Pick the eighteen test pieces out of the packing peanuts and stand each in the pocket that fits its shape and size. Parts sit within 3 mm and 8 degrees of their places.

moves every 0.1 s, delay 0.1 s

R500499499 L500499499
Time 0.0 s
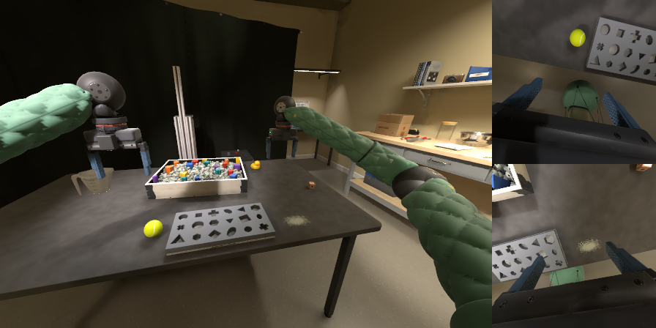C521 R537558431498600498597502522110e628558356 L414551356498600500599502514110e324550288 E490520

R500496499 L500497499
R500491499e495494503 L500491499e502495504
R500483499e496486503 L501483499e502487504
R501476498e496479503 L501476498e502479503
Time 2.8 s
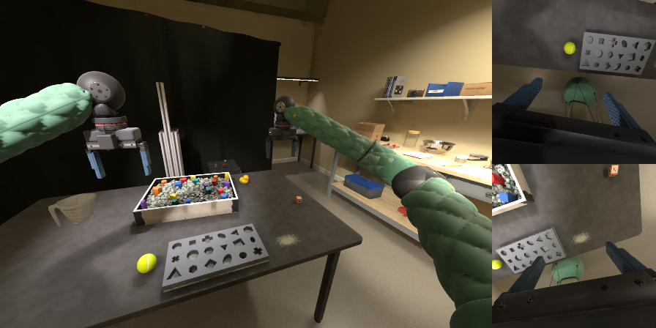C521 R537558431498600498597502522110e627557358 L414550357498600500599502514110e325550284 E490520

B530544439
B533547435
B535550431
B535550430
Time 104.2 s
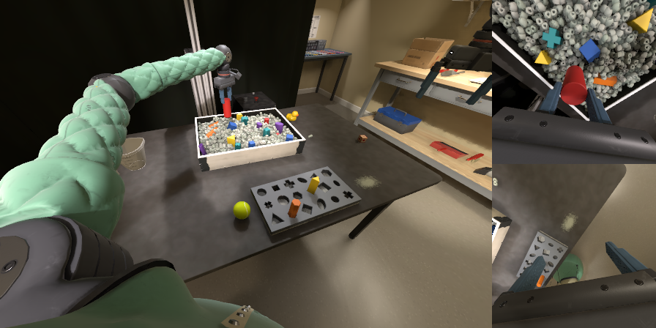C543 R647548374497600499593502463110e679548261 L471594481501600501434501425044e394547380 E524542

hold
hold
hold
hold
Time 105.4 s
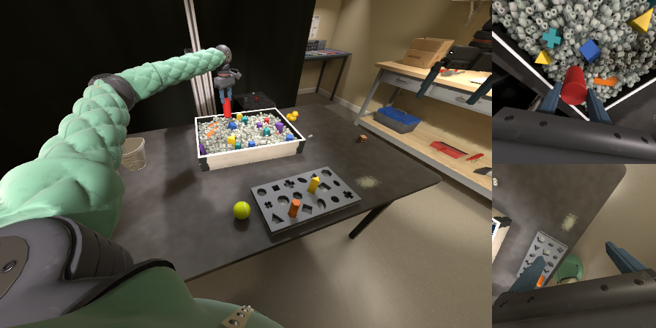C543 R647548374497600499593502463110e679548261 L471594481501600501434501425044e394547380 E524542

hold
hold
hold
hold
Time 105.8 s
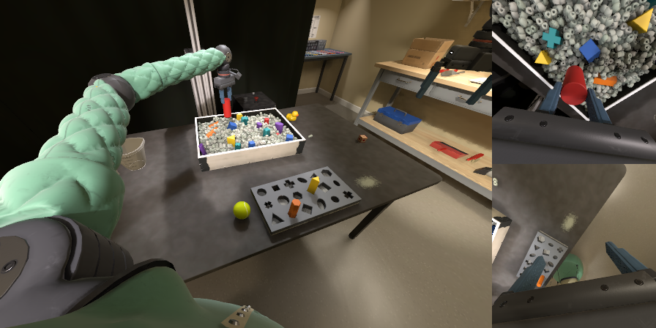C543 R647548374497600499593502463110e679548261 L471594481501600501434501425044e394547380 E524542

hold
hold
hold
hold
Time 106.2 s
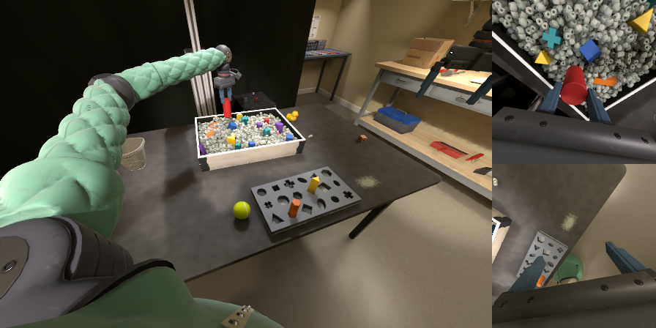C543 R647548374497600499593502463110e679548261 L471594481501600501434501425044e394547380 E524542

hold
hold
hold
hold
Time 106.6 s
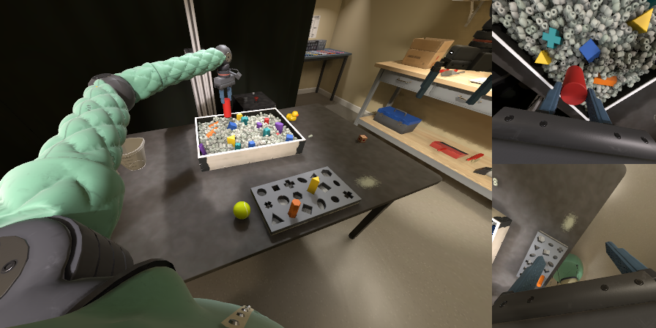C543 R647548374497600499593502463110e679548261 L471594481501600501434501425044e394547380 E524542

hold
hold
hold
hold
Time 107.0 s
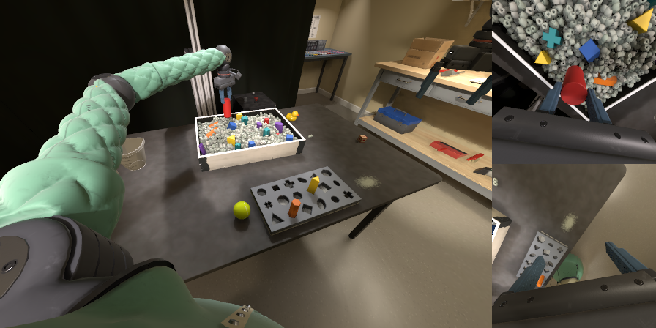C543 R647548374497600499593502463110e679548261 L471594481501600501434501425044e394547380 E524542

hold
hold
hold
hold
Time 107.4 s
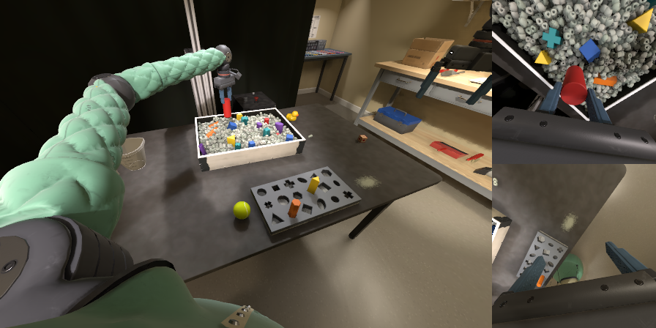C543 R647548374497600499593502463110e679548261 L471594481501600501434501425044e394547380 E524542

L504496490
L509495480
L516492466
L521490456
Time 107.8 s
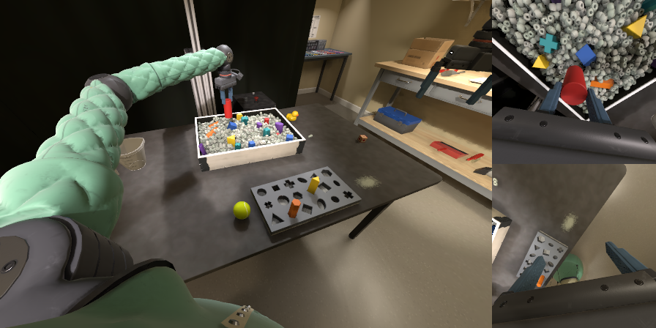C543 R646548374497600499593502463110e679548261 L474594475501600501434502425044e392547379 E524542

L524490449e492499496
L525491447e493498496
L525493446500500500500
L526496446
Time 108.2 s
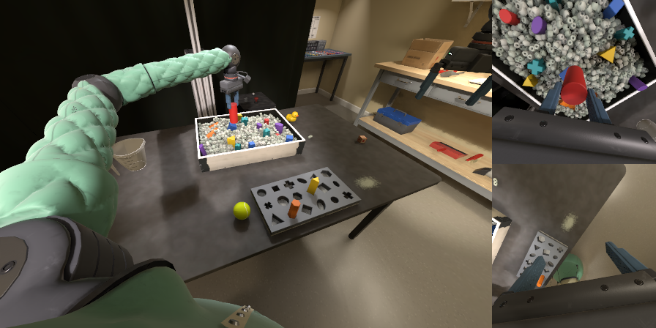C543 R647549375497600499593502463110e679548261 L484591455501600502434502425044e385547376 E524542

L526497448
L527499447e505501503
L527501446500501500500e508499504
L527501446
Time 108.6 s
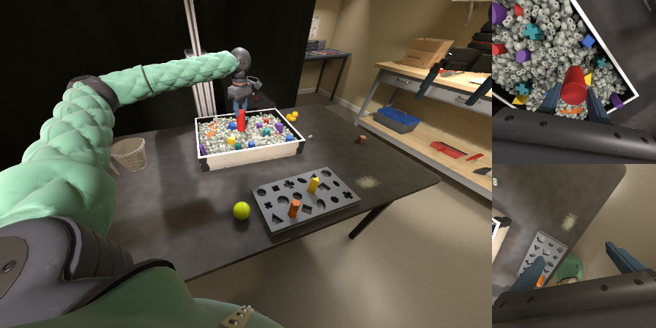C543 R647549375497600499593502463110e679549261 L494592434500600502434502425044e383548375 E524542

L527505446
L526505448500500500500
L525506447
L525504446e519502509
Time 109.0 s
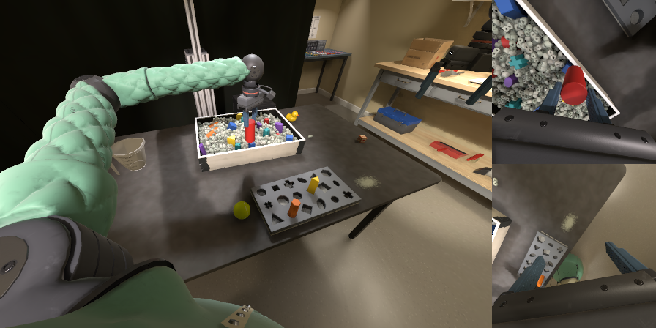C543 R647549375497600499593502463110e678549261 L505593412500600504433503426044e384547376 E524542

L527504445500501501500e523499511
L527504446e526501512
L526505447e525501511
L526506446500500500500
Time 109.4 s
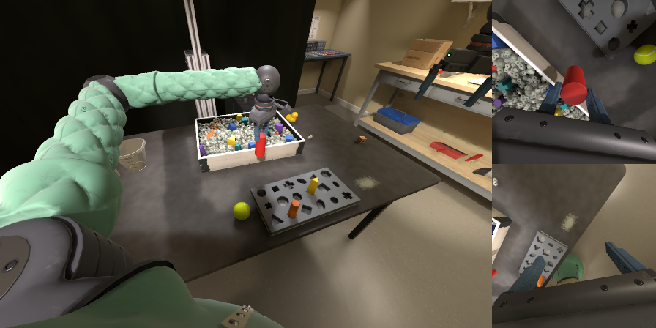C543 R647550375497600499593502463110e679549261 L515597390499600504433503426044e391548379 E524542

L525506447
L524506448
L523510447500501500500
L523512448
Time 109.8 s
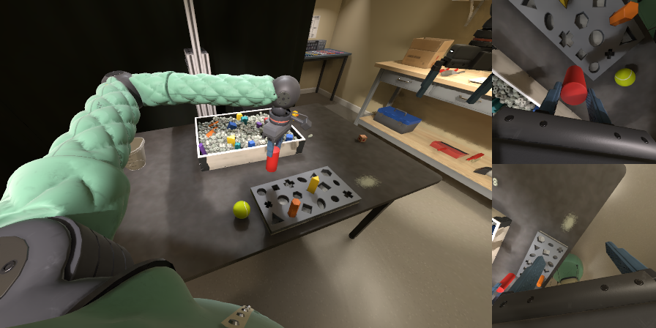C543 R647548375497600499593502463110e678548262 L526599368499600505433503426044e402546384 E524542

L522514453e538506511
L520518457
L514521469
L508524480
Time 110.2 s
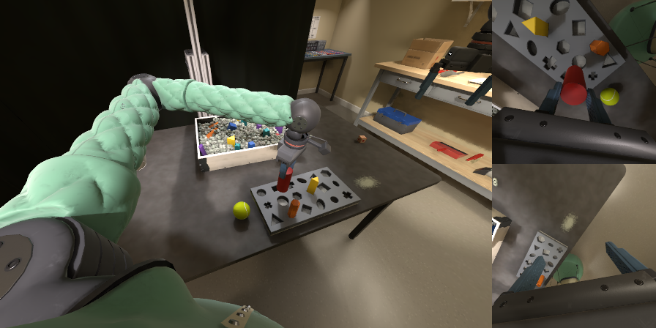C543 R647549375497600499593502463110e678549262 L535607349499600505432503427044e417549388 E524542

L502520491
L499516497
L499509499
L499502500
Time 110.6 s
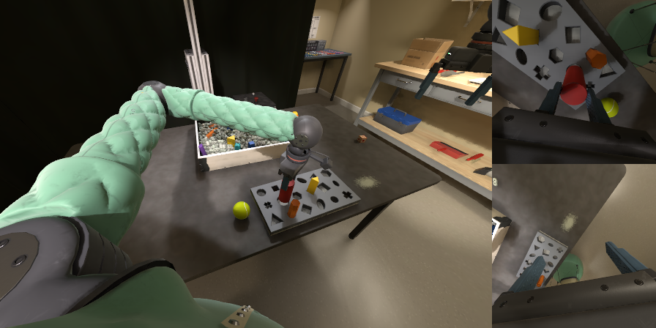C543 R646549375497600499593502463110e678549262 L536615346499600505432503427044e421555389 E524542

hold
hold
L499499499
hold
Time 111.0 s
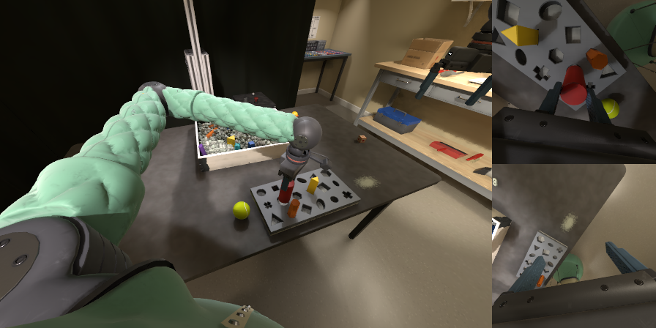C543 R647549375497600499593503463110e678549262 L536616346499600505432503427044e421555389 E524542

L498499500
L497499500
hold
hold
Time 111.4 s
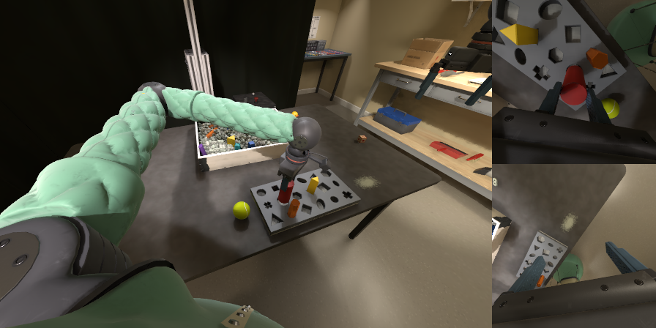C543 R646549375497600499593502463110e678549262 L536616346499600505432503427044e421556389 E524542

hold
hold
hold
hold
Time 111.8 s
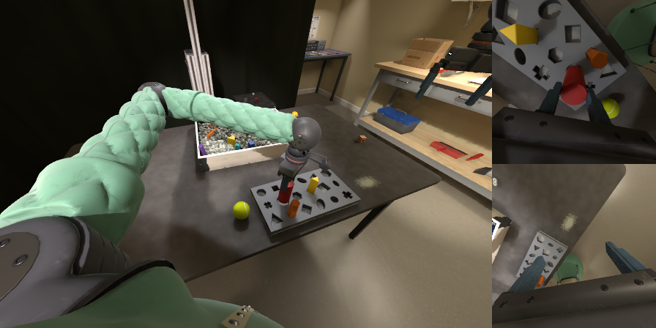C543 R647549375497600499593502463110e678549262 L536616346499600505432503427044e421556389 E524542

hold
hold
hold
hold
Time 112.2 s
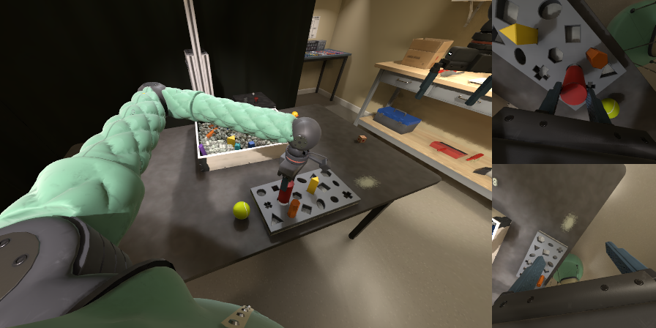C543 R647549375497600499593502463110e678549261 L536616346499600505432503427044e421556389 E524542

hold
hold
hold
hold
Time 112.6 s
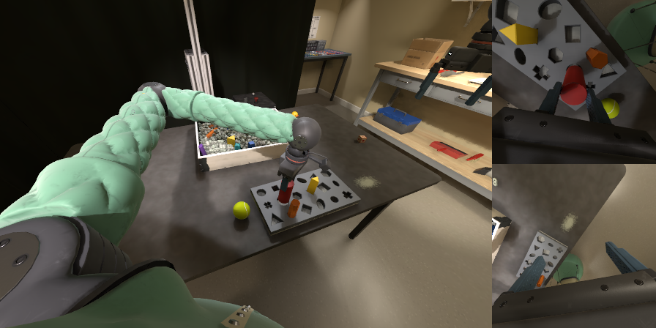C543 R647549375497600499593502463110e678549262 L536616346499600505432503427044e421556389 E524542

hold
hold
hold
hold
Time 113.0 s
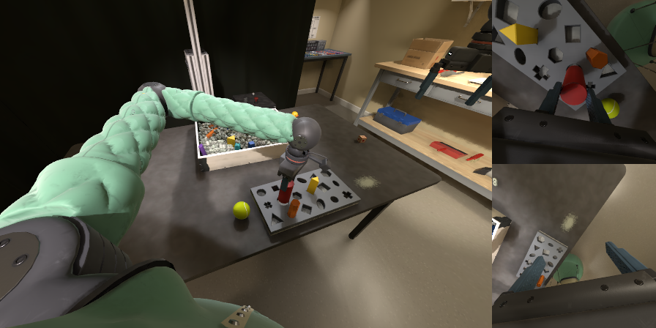C543 R647549375497600499593502463110e678549262 L536616346499600505432503427044e421556389 E524542

hold
hold
hold
hold
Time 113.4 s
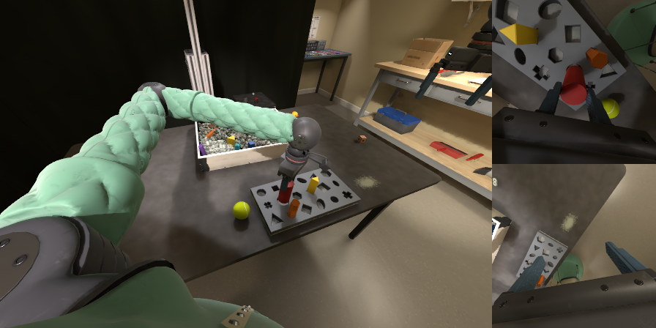C543 R647549375497600499593502463110e678549262 L536616346499600505432503427044e421556389 E524542

hold
hold
hold
hold
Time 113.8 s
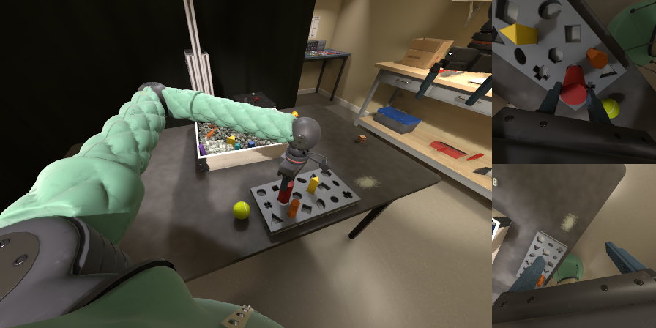C543 R647549375497600499593502463110e678549262 L536616346499600505432503427044e421556389 E524542

L499500500
L498501501
L498502501
L499503500
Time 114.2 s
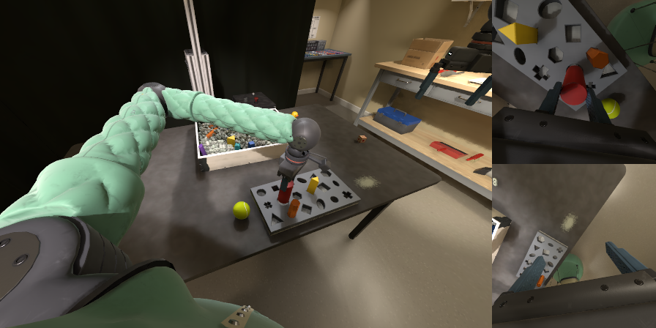C543 R647549375497600499593502463110e678549262 L535617346499600505432503427044e421556389 E524542

L500504500
L499504500
L499503500
L498503499
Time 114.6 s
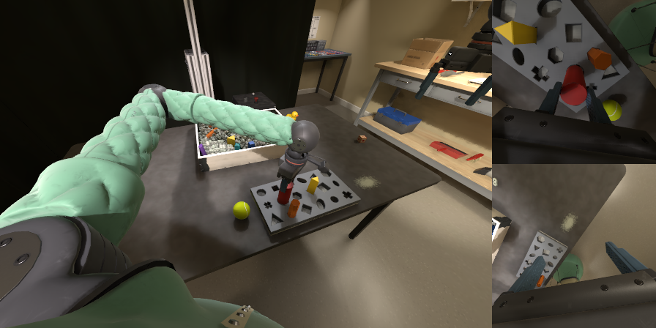C543 R647549375497600499593502463110e678549262 L536619347499600505432503427044e421557389 E524542

L499503499
L499504499
L499504500
L499504500
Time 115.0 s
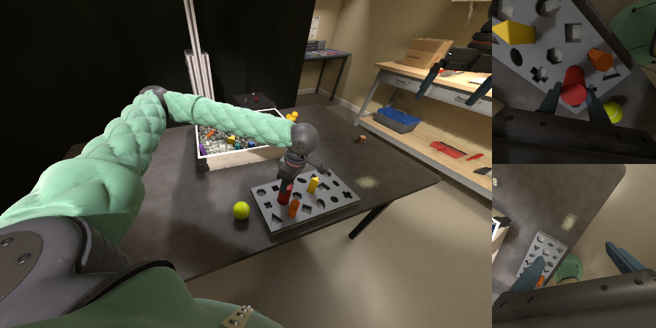C543 R647549375497600499593502463110e678549262 L536621346499600505432503427044e421558389 E524542

L499503500
L498504500
L498504500
L499503500
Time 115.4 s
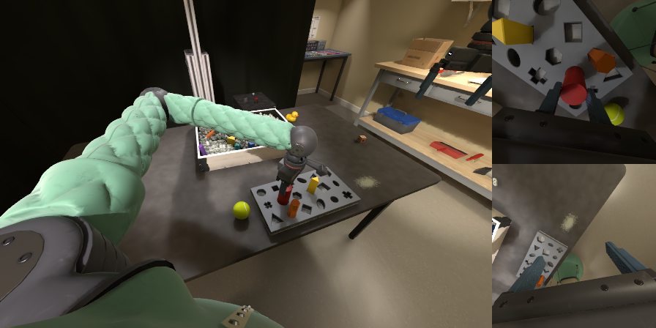C543 R647549375497600499593502463110e678549262 L535623346499600504432502427044e421560389 E524542

L499502500
L499501500501500500514
L498499500501500499508
Le499498500
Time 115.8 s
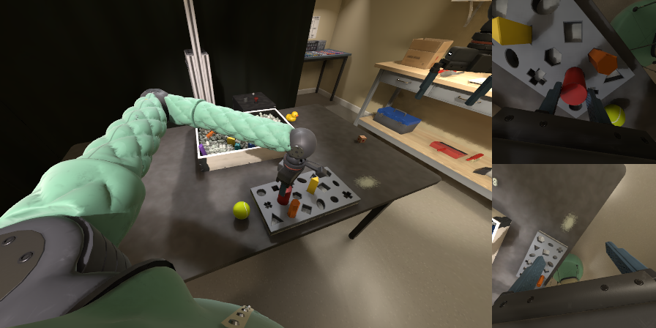C543 R647549375497600499593502463110e678549262 L536624347499600505432503427054e421561389 E524542

L499499499500500500500
hold
hold
hold
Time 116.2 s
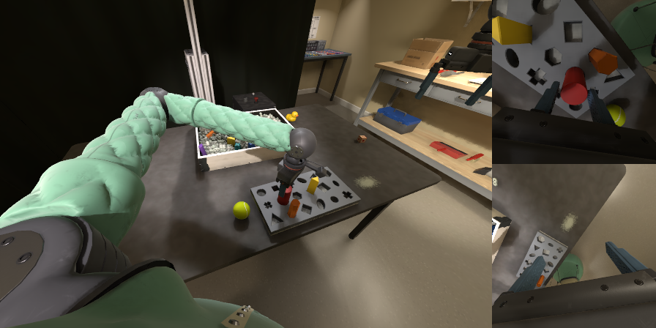C543 R647549375497600499593502463110e678549262 L536624347499600505432503427052e421560389 E524542

hold
hold
L499498500
hold
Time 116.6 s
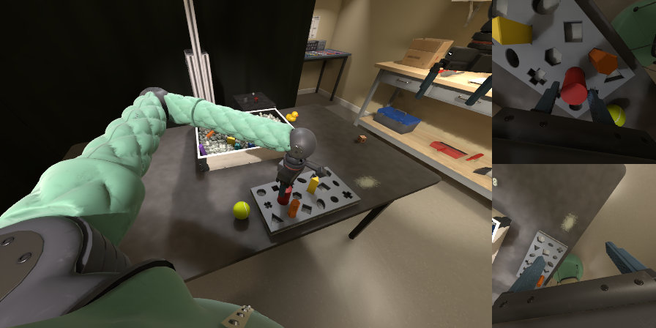C543 R647549375497600499593502463110e678549262 L536624347499600505432503427052e421560389 E524542

hold
hold
hold
hold
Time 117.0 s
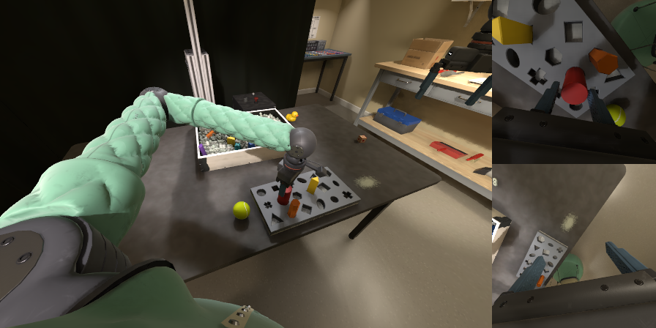C543 R647549375497600499593502463110e678549262 L536624347499600505432503427052e421560389 E524542

hold
hold
hold
hold
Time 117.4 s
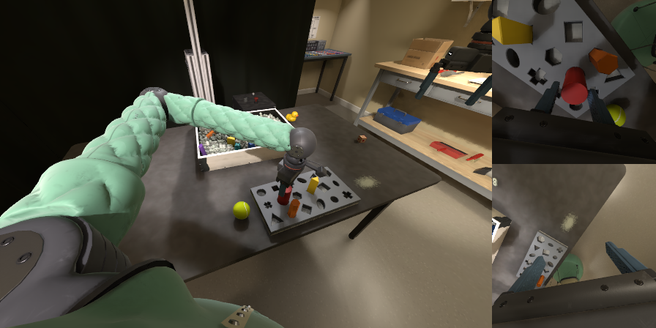C543 R647549375497600499593502463110e678549262 L536624347499600505432503427052e421560389 E524542

hold
hold
hold
hold
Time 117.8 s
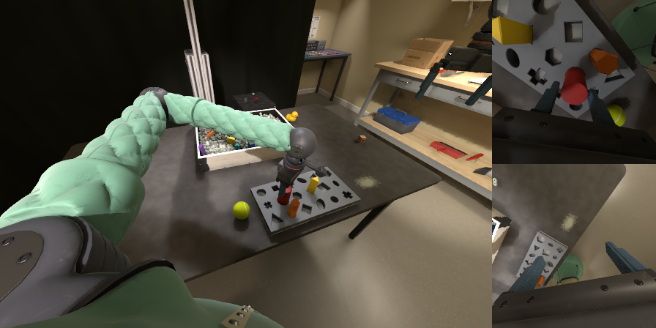C543 R647549375497600499593502463110e678549262 L536624347499600505432503427052e421560389 E524542

hold
hold
hold
hold
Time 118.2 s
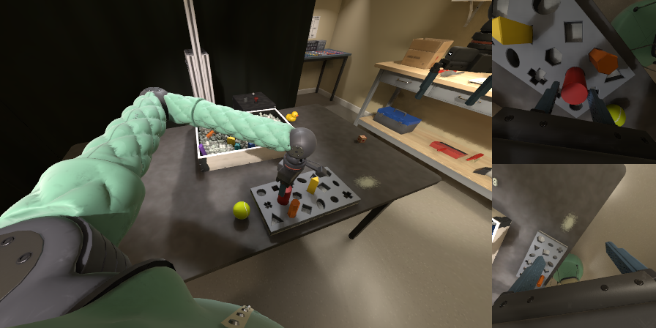C543 R647549375497600499593502463110e678549262 L536624347499600505432503427052e421560389 E524542

hold
hold
hold
hold
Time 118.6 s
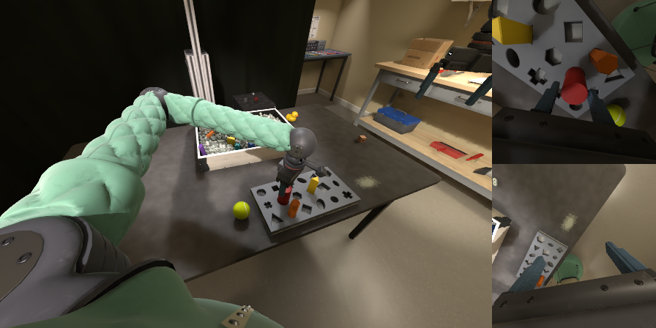C543 R647549375497600499593502463110e678549262 L536624347499600505432503427052e421560389 E524542

hold
hold
hold
hold
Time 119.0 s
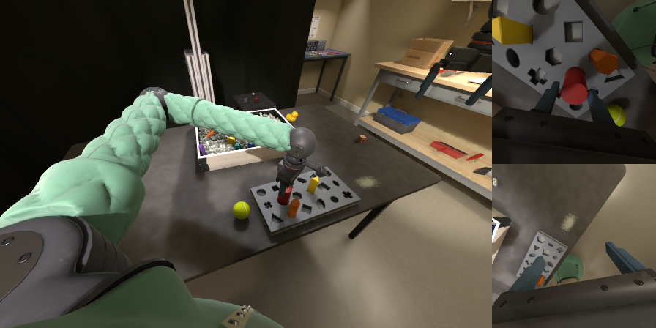C543 R647549375497600499593502463110e678549262 L536624347499600505432503427052e421560389 E524542

hold
hold
hold
hold
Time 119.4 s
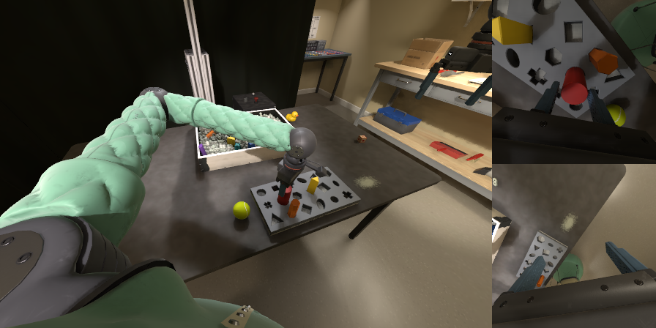C543 R647549375497600499593502463110e678549262 L536624347499600505432503427052e421560389 E524542

hold
hold
hold
hold
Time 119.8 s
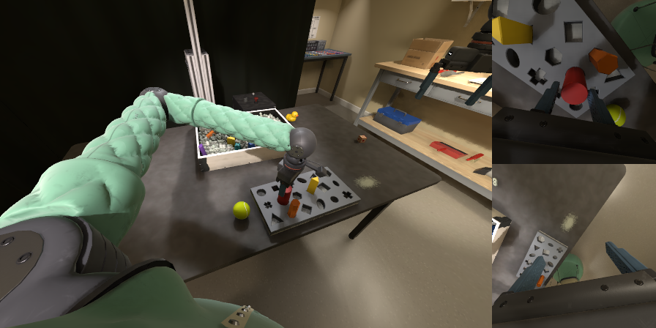C543 R647549375497600499593502463110e678549262 L536624347499600505432503427052e421560389 E524542

hold
hold
hold
hold
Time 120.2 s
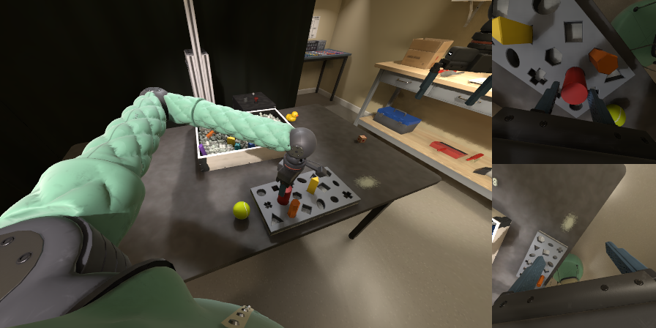C543 R647549375497600499593502463110e678549262 L536624347499600505432503427052e421560389 E524542

hold
hold
hold
hold
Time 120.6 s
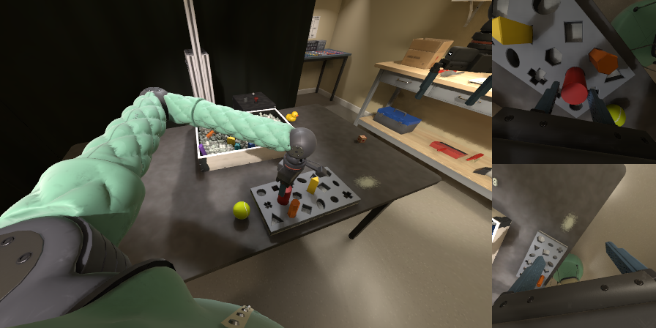C543 R647549375497600499593502463110e678549262 L536624347499600505432503427052e421560389 E524542

hold
hold
hold
hold
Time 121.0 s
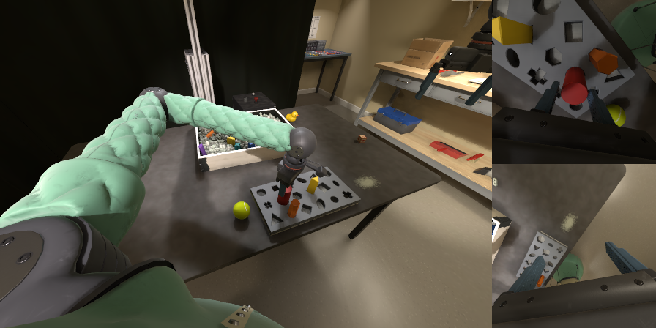C543 R647549375497600499593502463110e678549262 L536624347499600505432503427052e421560389 E524542

hold
hold
L498491499
L498482500500500500505
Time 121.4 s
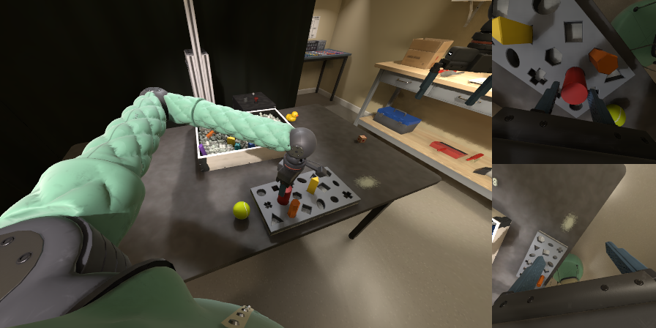C543 R647549375497600499593502463110e678549262 L535624347499600505432503427052e421560389 E524542

L497469505
L494462512500499500528
L487467526500497500500
L479479539500496500500
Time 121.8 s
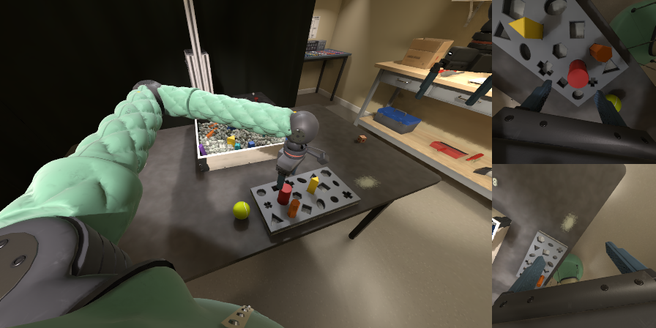C543 R646549375497600499593503463110e678549262 L534612350499600505433503426080e418554388 E524542

L474490548500493500500e465496490
L474497549500491501500e467500491
L475501548500488501500e473502491
Re498499505 L475500549500486502500
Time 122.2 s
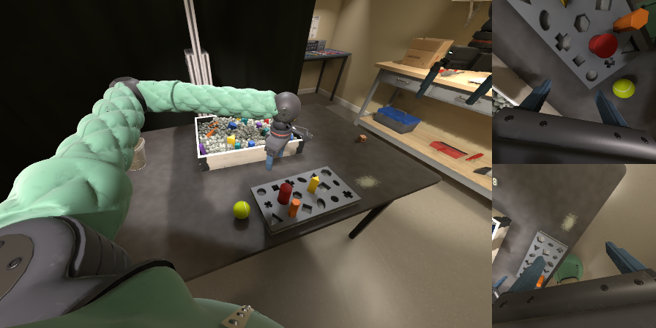C543 R647549375497600499593502463110e678549262 L525608369498600504441502419080e404551384 E524542

L476501548500485502500e480503493
Re498497505 L476498549500485501500
L476503548500485502500e486508495
Re498499504 L478499550501484502500
